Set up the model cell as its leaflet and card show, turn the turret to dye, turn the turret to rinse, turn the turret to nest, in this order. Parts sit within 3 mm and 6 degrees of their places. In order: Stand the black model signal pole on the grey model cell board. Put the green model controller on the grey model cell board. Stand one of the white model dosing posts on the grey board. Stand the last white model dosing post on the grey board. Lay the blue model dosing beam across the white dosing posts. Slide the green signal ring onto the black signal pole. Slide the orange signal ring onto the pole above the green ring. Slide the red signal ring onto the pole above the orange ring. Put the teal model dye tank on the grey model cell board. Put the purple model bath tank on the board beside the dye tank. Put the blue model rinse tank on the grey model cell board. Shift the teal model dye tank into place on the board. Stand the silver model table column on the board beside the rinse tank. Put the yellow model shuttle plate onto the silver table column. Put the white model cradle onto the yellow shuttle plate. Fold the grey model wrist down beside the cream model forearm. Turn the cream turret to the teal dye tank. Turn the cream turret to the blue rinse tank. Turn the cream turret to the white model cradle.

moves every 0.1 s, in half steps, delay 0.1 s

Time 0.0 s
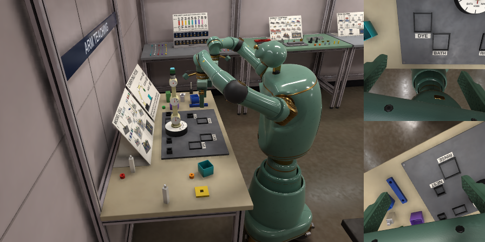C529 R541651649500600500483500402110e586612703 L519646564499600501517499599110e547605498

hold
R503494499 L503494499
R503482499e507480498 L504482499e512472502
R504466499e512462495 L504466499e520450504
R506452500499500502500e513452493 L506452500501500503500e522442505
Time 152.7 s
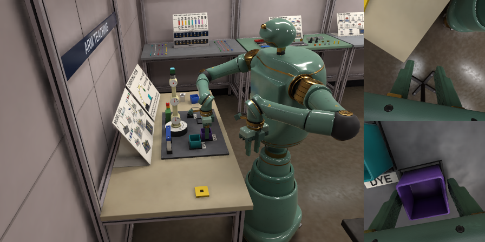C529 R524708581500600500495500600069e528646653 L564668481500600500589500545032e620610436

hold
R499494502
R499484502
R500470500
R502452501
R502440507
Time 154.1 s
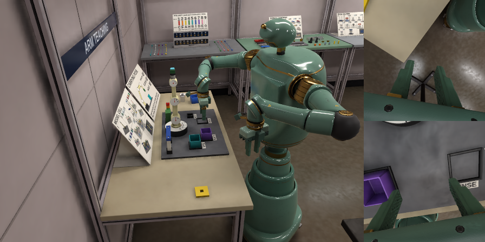C529 R521693611500600500491500600073e539632681 L564668481500600500589500545032e620610436

R489506622502496501500
R489504622500496500504
R489504622500496500500
R489506622502496501504
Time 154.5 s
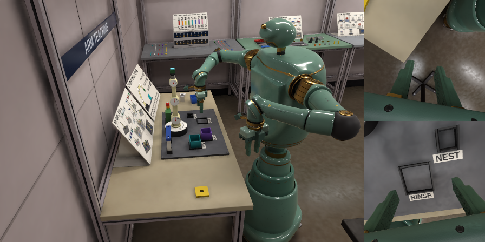C529 R519694638500600499488501599082e557625698 L564668481500600500589500545032e620610436

R489506620
R489506620502498501505
R489506622500496500500
R489506622500496500500
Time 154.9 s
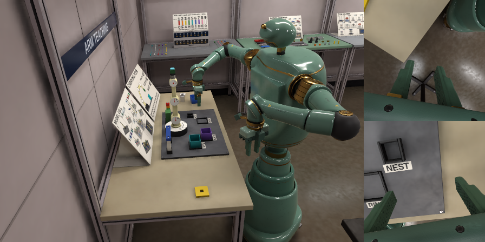C529 R516696665500600500486500599091e572618705 L564668481500600500589500545032e620610436

R489504622502496501500
R489506620502496501500
R489508614502496501500
R492508600502496501505
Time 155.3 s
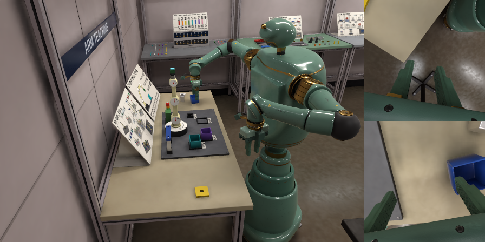C529 R514697692500600500482500598091e579614707 L564668481500600500589500545032e620610436

R492506571
R496504541500500500497
R499502516
R501500504502500501500
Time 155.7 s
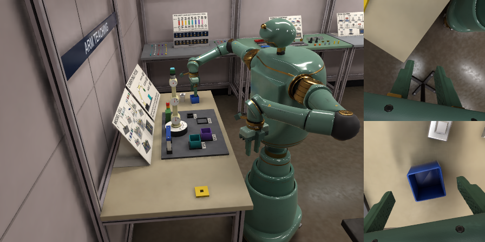C529 R512698708500600500481500598094e579615707 L564668481500600500589500545032e620610436

hold
hold
hold
hold
R503506499
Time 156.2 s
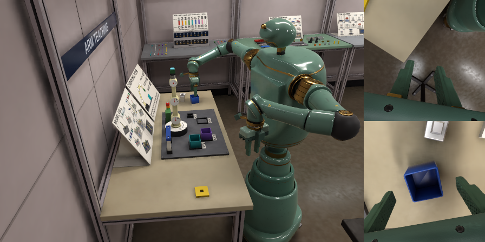C529 R512698709500600500481500598094e579615707 L564668481500600500589500545032e620610436

R504512499500498500500
R506524500
R506536500
R504540499
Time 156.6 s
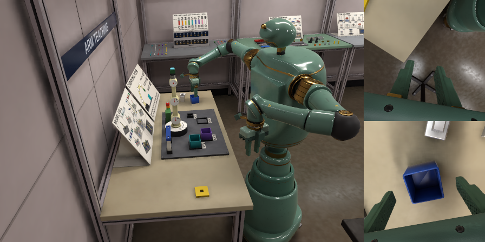C529 R513702709500600500480500598094e578615707 L564668481500600500589500545032e620610436

R502540501
R500528500
R500514500
hold
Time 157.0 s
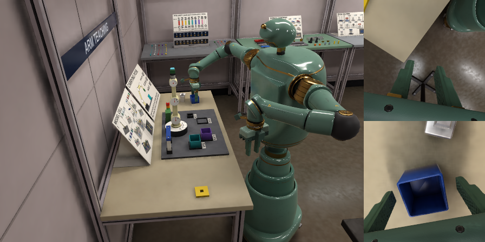C529 R514710709500600500480500598094e576617706 L564668481500600500589500545032e620610436

hold
R500500500500500500460
R500500500500500500460
R502500501500500500470
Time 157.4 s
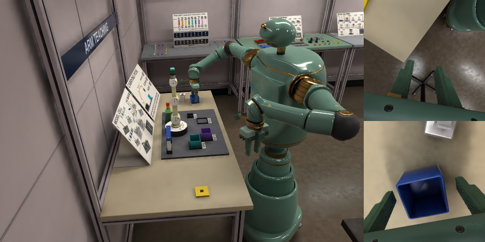C529 R514710709500600500480500598080e575618706 L564668481500600500589500545032e620610436

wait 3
R500498500500500500490
hold
hold
R502492494
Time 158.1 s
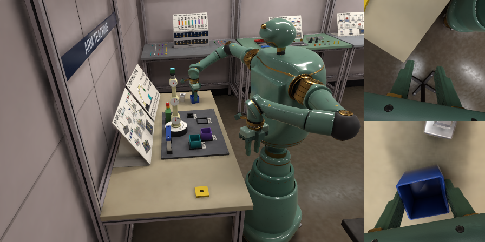C529 R514710709500600500480500598057e575618706 L564668481500600500589500545032e620610436

R503482484
R506476456500502500500
R509476425500504500500
R512478401500506500500
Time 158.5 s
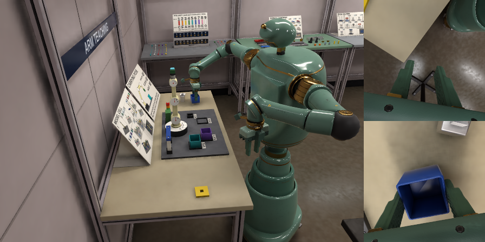C529 R514707702500600501481499598057e577616707 L564668481500600500589500545032e620610436

R515484385498506499500
R515488379498506499500
R516490377499506497500
R515488379499506497500
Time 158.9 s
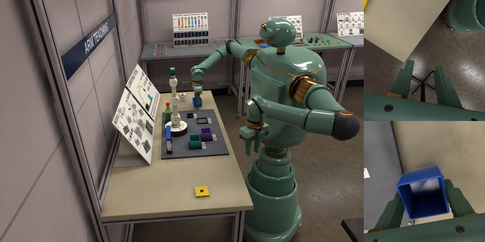C529 R517703677500600501486499599057e576616707 L564668481500600500589500545032e620610436

R516488377498508499500
R516488377500508500500e444528478
R515488379500506500500
R512488382500506500500
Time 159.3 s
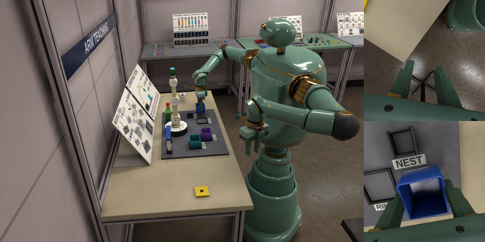C529 R520701650500600501491499600057e566622703 L564668481500600500589500545032e620610436

R515492392499506497500
R511492418498504499500
R508494448
R503496476
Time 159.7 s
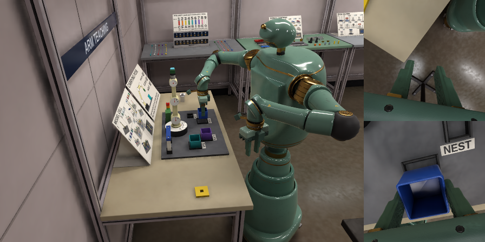C529 R523699629500600501495499600057e552629694 L564668481500600500589500545032e620610436

hold
hold
hold
R498502506
R497504510
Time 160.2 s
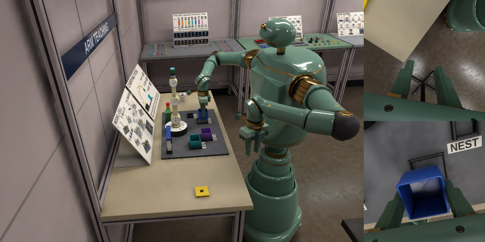C529 R523699627500600500495500600057e550630692 L564668481500600500589500545032e620610436

R496508513
R495514515
R497520510
R499524504
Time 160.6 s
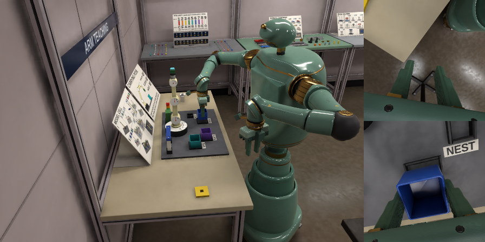C529 R522701630500600500495500600057e552630693 L564668481500600500589500545032e620610436

R500522500
R500518500
R500514500
R500510500
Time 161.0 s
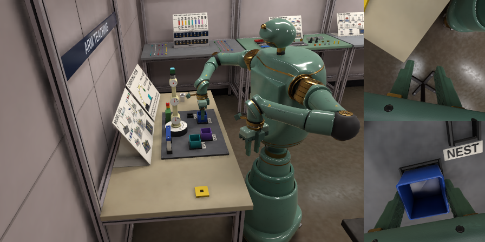C529 R522706630500600500495500600057e551631693 L564668481500600500589500545032e620610436

R500508500
hold
R502504501
hold
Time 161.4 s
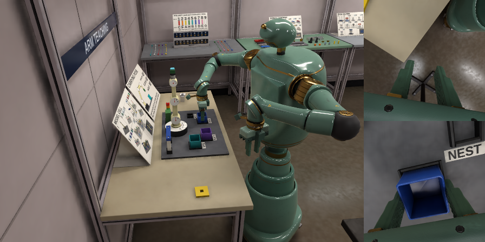C529 R522708630500600500495500600057e551632693 L564668481500600500589500545032e620610436

hold
R502502501
R502500501500500500514
R502498501500500500513
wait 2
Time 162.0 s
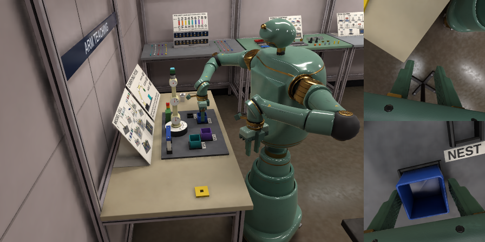C529 R522708630500600500495500600071e551632693 L564668481500600500589500545032e620610436

R500498500
hold
R500496500
R500488500
R500478500
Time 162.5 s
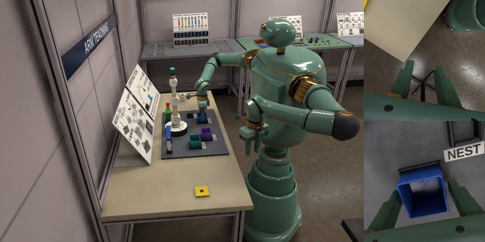C529 R522707630500600500495500600070e552632693 L564668481500600500589500545032e620610436

R501464496500498500500
R501452490500492500500
R500456466501478498500
R498466441501462498500
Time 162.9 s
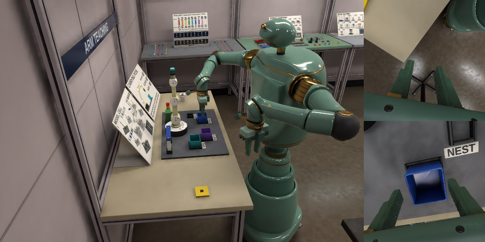C529 R521698628499600500490500599070e551629693 L564668481500600500589500545032e620610436

R494482418500446500500
R488492404500436500506e429504425
R484498398500432500500
R478498397500430500512
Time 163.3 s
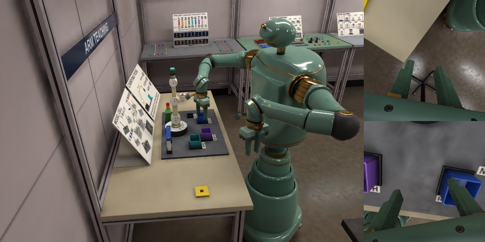C529 R519695610500600500450500586076e539631681 L564668481500600500589500545032e620610436

R476498396500430500500
R474498397497432501507
R473498399497432501500
R472500401497432501504
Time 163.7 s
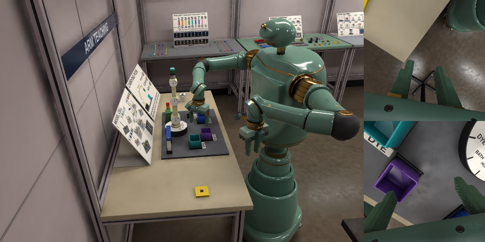C529 R514695587500600501413500549089e526630660 L564668481500600500589500545032e620610436

R474500404497434501500
R478500411497440501500
R483500434499456502500
R489502461499472502500
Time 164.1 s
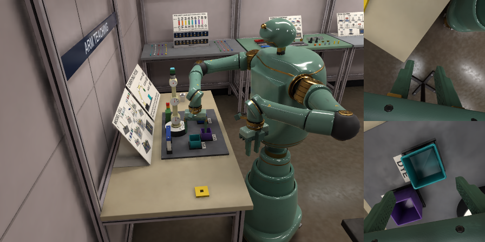C529 R508695567500600501400500504093e520628639 L564668481500600500589500545032e620610436

R495500484498488499500
hold
R500500500
hold
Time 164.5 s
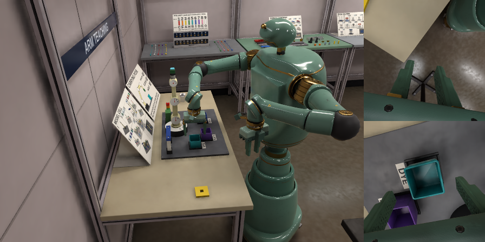C529 R507695564501600500400501495093e520627633 L564668481500600500589500545032e620610436

hold
R499504502499498502500
R499510502499496502504
R499522502
R497534501500498500497
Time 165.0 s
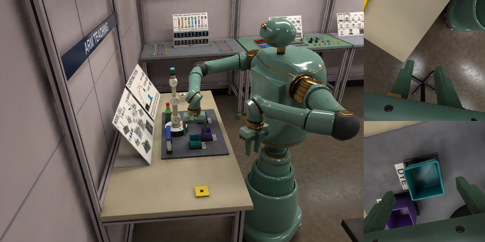C529 R507697564500600500400500494097e520628633 L564668481500600500589500545032e620610436

R497540501
R499540502
R501528503
R502514501
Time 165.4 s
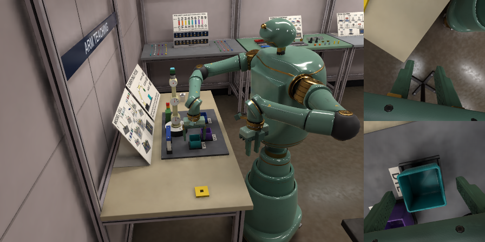C529 R506705564500600500400500493094e521632633 L564668481500600500589500545032e620610436

hold
R500500500
R500500500500500500460
R500500500500500500460
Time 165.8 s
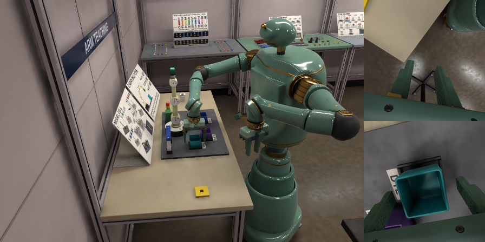C529 R507707564500600500400500493094e521633632 L564668481500600500589500545032e620610436

R502498501500500500473
hold
hold
R500500500500500500491
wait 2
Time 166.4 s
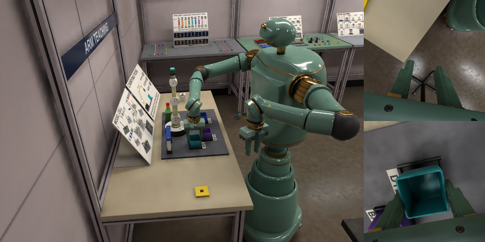C529 R507707564500600500400500493057e521633632 L564668481500600500589500545032e620610436

R500492500
R500486500498500499500
R500478500489500501500
R501474498481502500500
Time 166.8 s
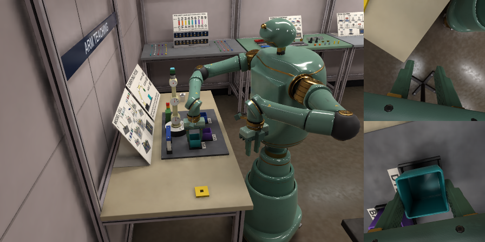C529 R506705564500600499400500493057e521633633 L564668481500600500589500545032e620610436

R503478499481502500500
R502486501484502499500
R500494500
hold
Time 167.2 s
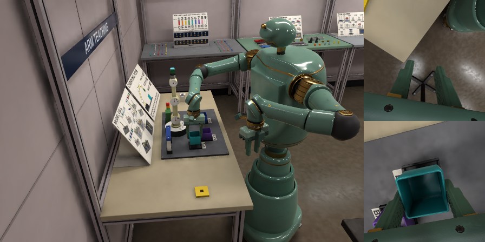C529 R507701564500599486400499494057e522633640 L564668481500600500589500545032e620610436

hold
hold
R500502500
R501506498
R501512498
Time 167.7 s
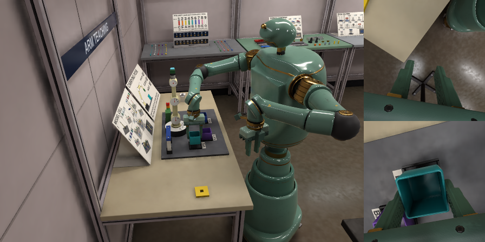C529 R507701564500599486400499494057e522634641 L564668481500600500589500545032e620610436

R500518500497498501500
R502520501
R502520501
R500516500
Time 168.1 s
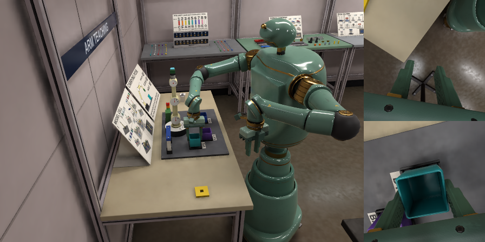C529 R507705563500599485400499493057e522636641 L564668481500600500589500545032e620610436

R500512500
R499510502
R499506502
hold
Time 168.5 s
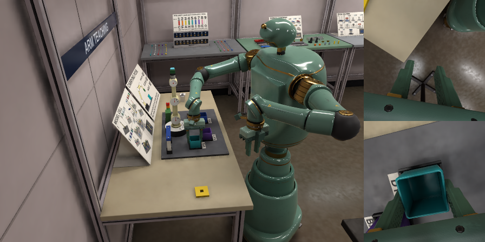C529 R507708563500599485400499493057e523638640 L564668481500600500589500545032e620610436

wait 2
R500500500500500500514
R500500500500500500513
hold
R500498500
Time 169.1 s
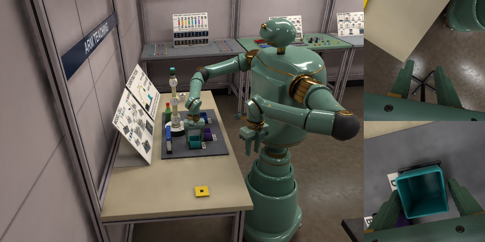C529 R507708563500599485400499494070e523638640 L564668481500600500589500545032e620610436

hold
hold
R502496501
R502486501
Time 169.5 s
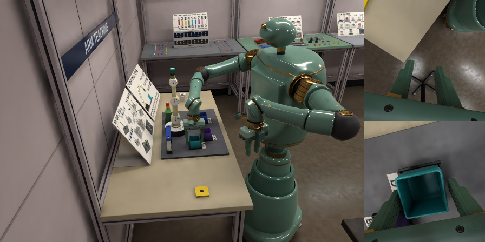C529 R506708563500599485400499494070e523638640 L564668481500600500589500545032e620610436

R501474503
R500460506
R501448517502502501500
R501452544502504501500
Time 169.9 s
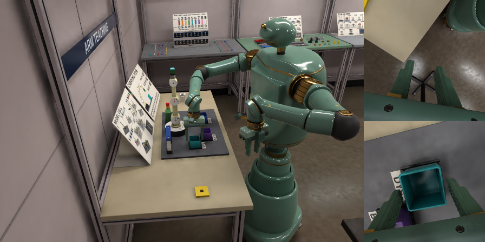C529 R507703564500599485400499494070e522635641 L564668481500600500589500545032e620610436

R501466576503504499500
R501484603503506499500
R502494620503508499500
R503500625505508497500
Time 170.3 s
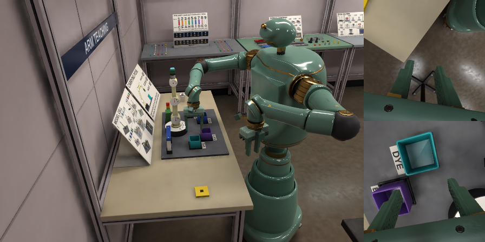C529 R507695579499599486400499497070e524629656 L564668481500600500589500545032e620610436

R500502626505508497503
R498502625505508497500
R494502626505508497495
R488502626504508499500
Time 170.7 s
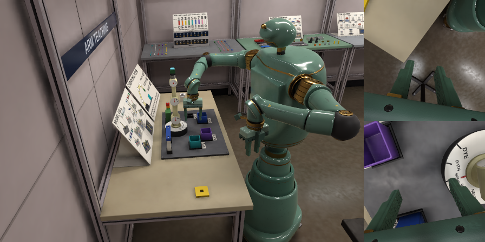C529 R507695606500599488400500503073e535626677 L564668481500600500589500545032e620610436

R484502625504508499500
R481502626505508497500
R480502624505508497500
R480500624504508499500
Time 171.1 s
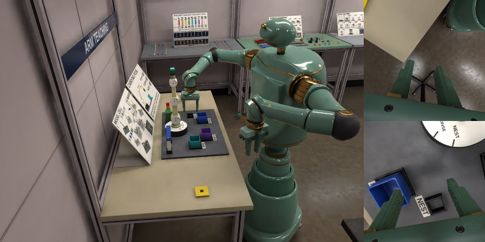C529 R503695633500600491400501510068e548623692 L564668481500600500589500545032e620610436

R480500624506508502503
R480500624506508500500
R480500624504508499495
R480500624504510499500
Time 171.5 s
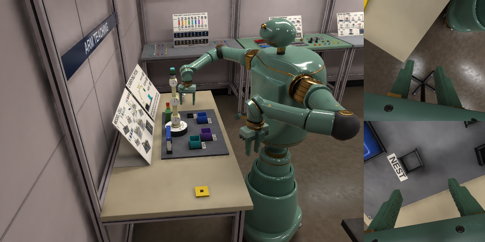C529 R499695660500600494401501515071e559621699 L564668481500600500589500545032e620610436

R480502624504510501500
R480500624504508501500
R481500622506508500500
R480500617506508500500
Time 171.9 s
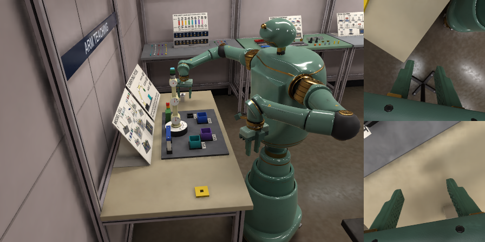C529 R495696688500600496402501522067e563620701 L564668481500600500589500545032e620610436

R480500609504508501500
R485500581
R492502552504504501500
R495500523
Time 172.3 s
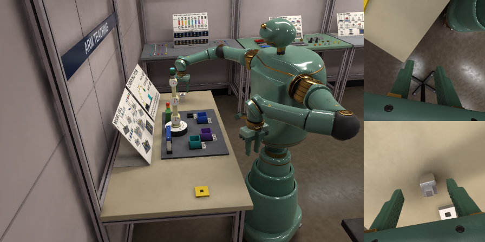C529 R491696710500600498404501527067e560621700 L564668481500600500589500545032e620610436

hold
hold
hold
R502504501500498500500
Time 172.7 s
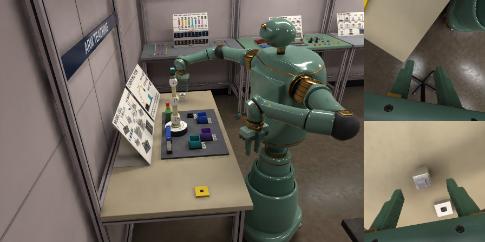C529 R491696713500600500404500528067e559622699 L564668481500600500589500545032e620610436

R504510501500496500500
R504518499500494500500
R504528499500494500500
R504540499
